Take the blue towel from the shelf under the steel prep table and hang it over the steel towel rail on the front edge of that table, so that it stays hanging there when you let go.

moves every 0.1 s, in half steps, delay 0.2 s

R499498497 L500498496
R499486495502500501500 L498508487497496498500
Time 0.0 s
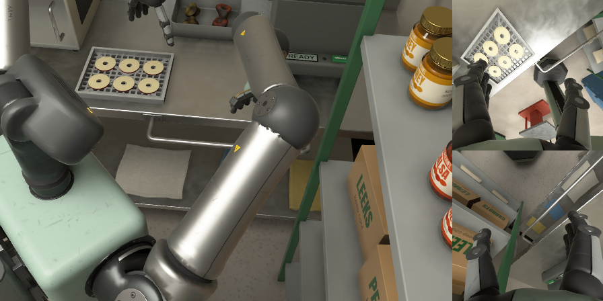C552 R527713437500600500436500577126t500425645i523574647m500574647r477574647e522627362 L455697509500600501564501423126t500576645i523426647m500426647r477426647e393619465

R497468493503500502500 L495526474492490498500e488506504
R493444491505500503500 L492546455484480495500e474518512
R493426489507500504500 L488562442479472492500e458542528
R491418488507500504500 L485572435476468493500e445562537
R490416489507500504500 L485576435475466492500
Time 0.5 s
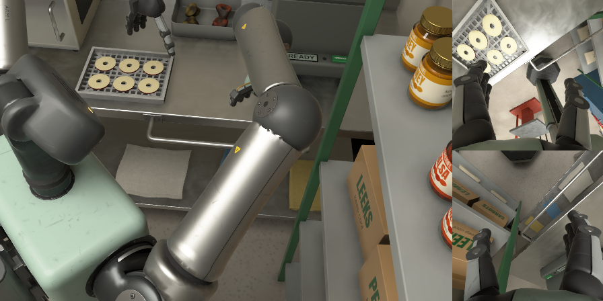C552 R526702436497600504436495576126t500425645i523574647m500574647r477574647e521622358 L454707500504599490574491433126t500576645i523426647m500426647r477426647e386624468

R493414489509502505500e479462473 L485576435475464492500
R494416487509502505500e474458470 L486574433475464492500
R493416484509500505500e473464475 L484572430475464492500
R490416485509500505500 L482570429476464493500
R492414486510502503500 L480570428475464495500
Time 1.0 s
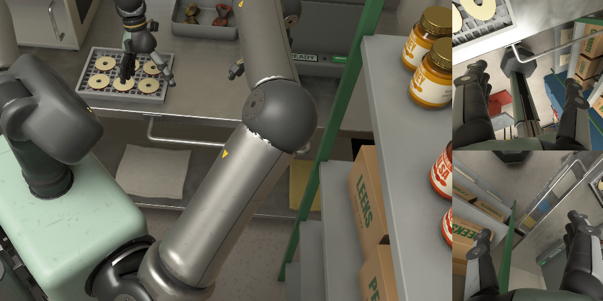C552 R523680434493599511436487576126t500425645i523574647m500574647r477574647e516611349 L451728483518594471590472465126t500576645i523426647m500426647r477426647e368645476

R491418488510502503500 L479566429475466495500
R490416485509500505500 L480568425474468494500
R489418484509500505500 L481566423475468495500
R489428487510500503500 L482566421475468495500
R493444489508502502500 L483566423475468495500e445630448
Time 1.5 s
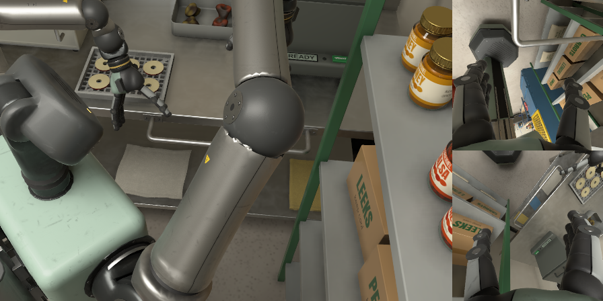C552 R521657431489597520438477575126t500425645i523574647m500574647r477574647e509604343 L446747463534584458593463503126t500576645i523426647m500426647r477426647e350674472

R498466492 L489566421477468496500
L492566423477468496500
R500500496 L503568425477464496500
L513568428479460497500
L528564438480460498500
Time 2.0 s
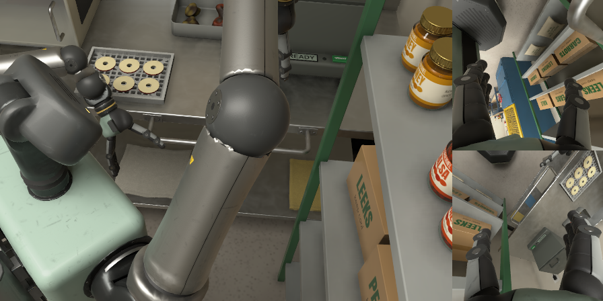C552 R520649430488596524438474575126t500425645i523574647m500574647r477574647e506602341 L444766442553572454584464540126t500576645i523426647m500426647r477426647e336706454

L543562447484458500500
L548552463488462500500
L543536479493468500500
L528518491497480501500
L511506497
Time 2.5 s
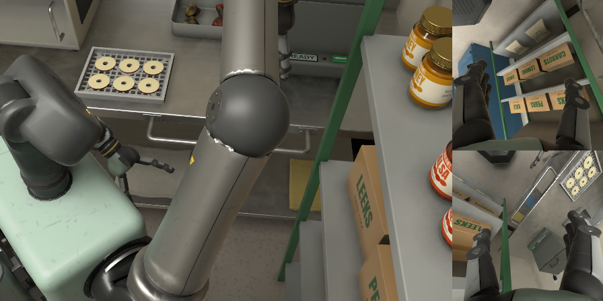C552 R520649430488596524438474575126t500425645i523574647m500574647r477574647e506602341 L455781430568565466564471571126t500576645i523426647m500426647r477426647e335724437

hold
L499498497
hold
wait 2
R500496493
L499498497
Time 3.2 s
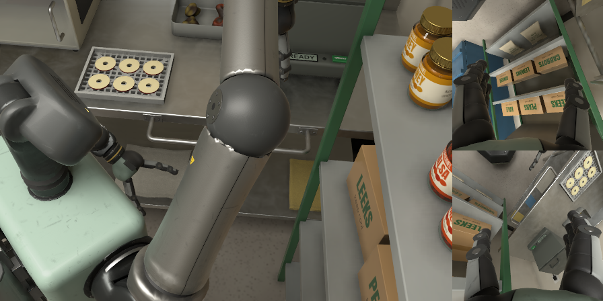C552 R520649430488596524438474575126t500425645i523574647m500574647r477574647e506602341 L457782430568565468562471573126t500576645i523426647m500426647r477426647e335726436

R500498493
hold
hold
hold
R499502497 L499500497
R499508497e497508501 L499506497e500510500
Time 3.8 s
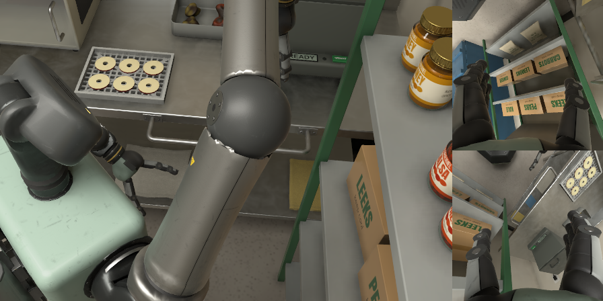C552 R520649430488596524438474575126t500425645i523574647m500574647r477574647e506602341 L457782430568565468562471573126t500576645i523426647m500426647r477426647e335726436

R500514496e496516500 L499514497e500520500
R499520495e497524501 L499520497e502526501
R500526496e499530502 L501526498e501528503
R500532496e498536503 L501532498e501536503
R499538497e501542503 L499538497e500540500
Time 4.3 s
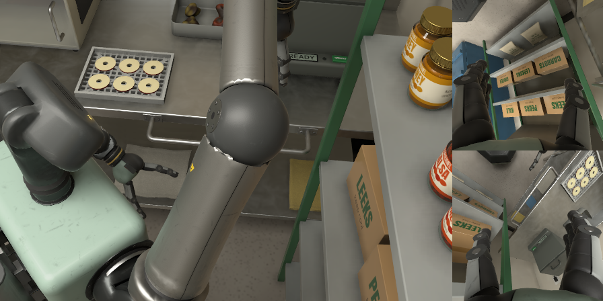C552 R520654430488596524438474575126t500425645i523574647m500574647r477574647e506607340 L457787430569565468562471573126t500576645i523426647m500426647r477426647e335731436

R499544497e506544501 L499544497e501544498
R500550496e513544498 L499550497e501544498
R499544495e507542500 L501544498e502542501
R500540496e502540501 L501540498e502540501
R498538496e499540502 L498538499e500540500
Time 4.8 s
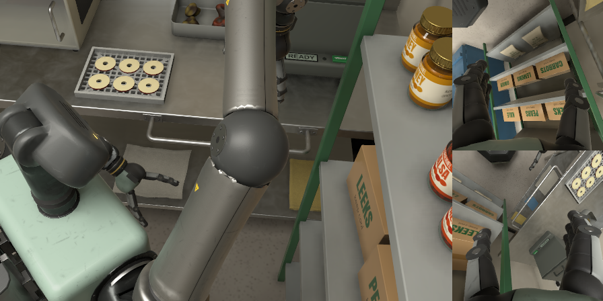C552 R520666430488596524438474575126t500425645i523574647m500574647r477574647e508618340 L457799430569565468562471573126t500576645i523426647m500426647r477426647e336742435

R498538496e498542503 L498538499e500540500
R499538497e500542504 L499538497e501540503
R500538496e498540503 L499536497e501538503
R500540496e499542502 L499538497e500542500
R500538496e496542502 L499538497e502542501
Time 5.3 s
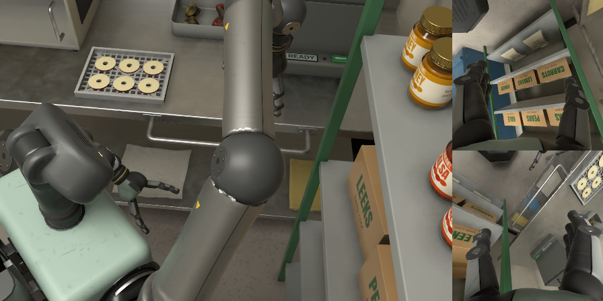C552 R520676430488596524438474575126t500425645i523574647m500574647r477574647e508627340 L457809430569565468562471573126t500576645i523426647m500426647r477426647e336751435

R499538497e498542503 L501540498e502542501
R499538497e501542503 L501538498e501540503
R499538497e501542503 L499538497e499540502
R500538496e498540503 L499536497e499540502
R499540495e501542503 L500540500e500542500
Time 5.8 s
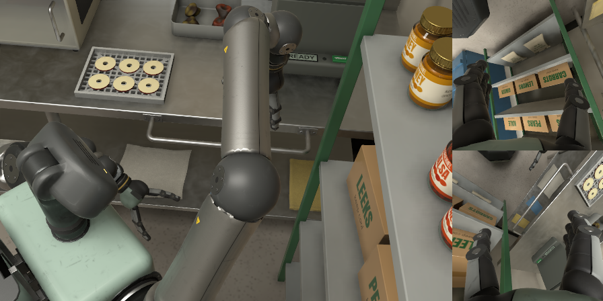C552 R520688430488596524438474574126t500425645i523574647m500574647r477574647e508640340 L457821430568565468562471573126t500576645i523426647m500426647r477426647e336764435

R498540496e501542503 L500542500e502542501
R499540497e499542502 L499540497e500540500
R499538497e499540502 L499536497e499540502
R500538496e499542502 L499536497e500540500
R500538496e498542503 L501538498e502540501
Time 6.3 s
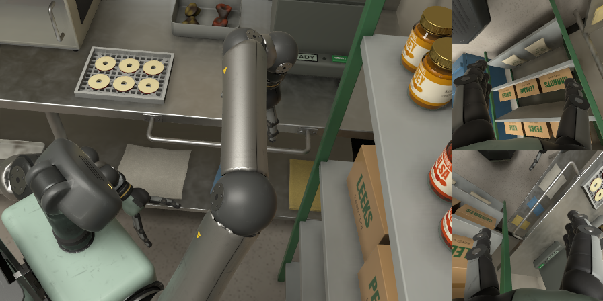C552 R520698430488596524438474575126t500425645i523574647m500574647r477574647e508649340 L457831430569565468562471573126t500576645i523426647m500426647r477426647e336773435

R499536497e498540503 L501538498e501540503
R499538497e498540503 L498538499e500540500
R499536497e499540502 L498536499e500538500
R499536497e499540502 L499536497e500538500
R500540496e502540501 L501538498e502540501
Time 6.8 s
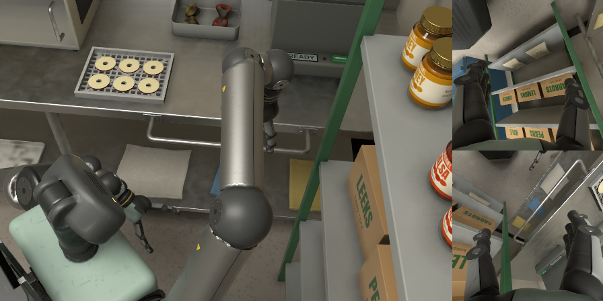C552 R520710430488596524438474575126t500425645i523574647m500574647r477574647e507662340 L457843430569565468562471573126t500576645i523426647m500426647r477426647e336786435

R500540496e501542503 L501538498e502540501
R499538497e501542503 L501540498e500540500
R499536497e499540502 L498538499e500540500
R499538497e499540502 L498538499e500540500
R499538497e499540502 L501536498e499538502
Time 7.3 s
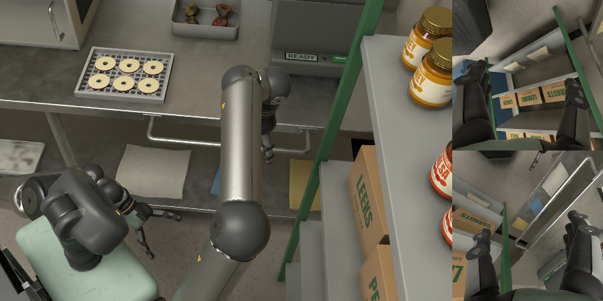C552 R520719430488596524438474575126t500425645i523574647m500574647r477574647e508670340 L457853430569565468562471573126t500576645i523426647m500426647r477426647e336794435

R499538497e499540502 L501538498e501540503
R500536496e499540502 L500536500e500540500
R499538497e501540503 L498538499e500540500
R499540497e501542503 L499538497e500540500
R499536497e498540503 L499536497e499540502
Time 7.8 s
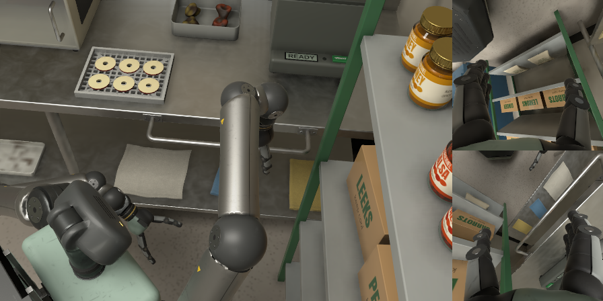C552 R520730430488596524438474575126t500425645i523574647m500574647r477574647e507681340 L457863430569565468562471573126t500576645i523426647m500426647r477426647e336805435

R499538497e499540502 L501538498e499540502
R499538497e499540502 L501538498e501540503
R500538496e499542502 L500538500e499540502
R500532496e492540505 L498532499e499538502
R499526497e487536506 L499526497e498536503
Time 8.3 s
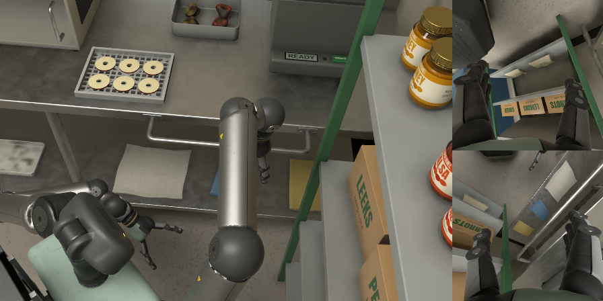C552 R520742430488596524438474575126t500425645i523574647m500574647r477574647e507694340 L457875430569565468562471573126t500576645i523426647m500426647r477426647e336818435

R499520497e491528504 L499520497e501528503
R499512497e496516502 L500512500e501516503
R499506497e501508503 L500506500
hold
hold
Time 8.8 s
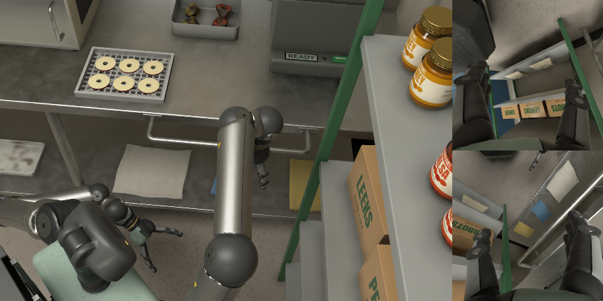C552 R520747430488596524439474575126t500425645i523574647m500574647r477574647e505700341 L457880430568566468562471573126t500576645i523426647m500426647r477426647e335824436

hold
Li500498499r500498499
Li500491496r500491496
Li500483491r500483491
Li500481489r500481489
Li500481487r500481487
Li500486490r500486490
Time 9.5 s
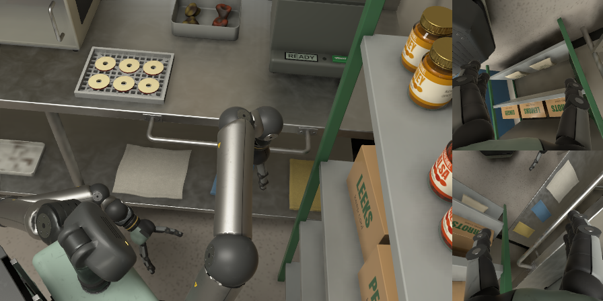C552 R520747430488596524438474575126t500425645i523574647m500574647r477574647e506700341 L457880430568565468562471573126t500576645i523411639m500426647r477411639e335824436

Li500492494r500492494
hold
hold
L514510515500488500500t500496500m500504500
L532520533499476502500t500493500m500507500
L545526550496466502500t500491500m500509500
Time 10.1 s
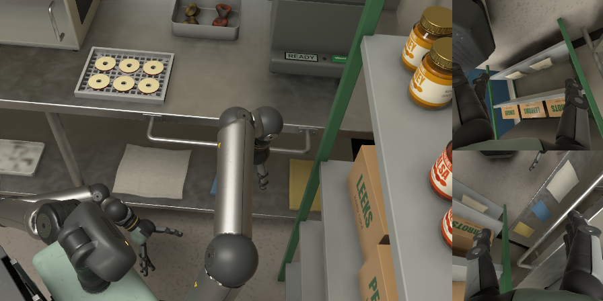C552 R520747430488596524438474575126t500425645i523574647m500574647r477574647e506700341 L457880430569566469561471574126t500575645i523397629m500426647r477397629e336825435

L553528564495458501500t500490500m500510500
L554526570493452503500t500491500m500510500
L552522568492452505500t500492500m500510500
L551516567491452507500t500494500m500511500
L550512569491452507500t500494500m500510500e559550486
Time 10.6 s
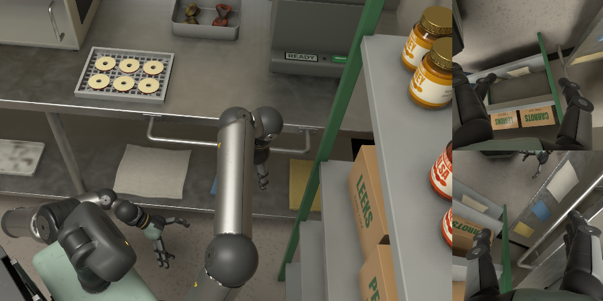C552 R520747430488596524438474575126t500425645i523574647m500574647r477574647e506700341 L469887445574566489535476591106t500563646i523397629m500440647r477397629e343835431

L548510568489452507500t500493499m500504500e565548488
L544508566489452507500t500493499m500503500e568542492
L544506566489452507500t500498500e572538496
L543506565489452507500t500496500i500502501m500515499r500502501e579536501
L543504565489454507500t500501500i500501500m500501500r500500499e584530504
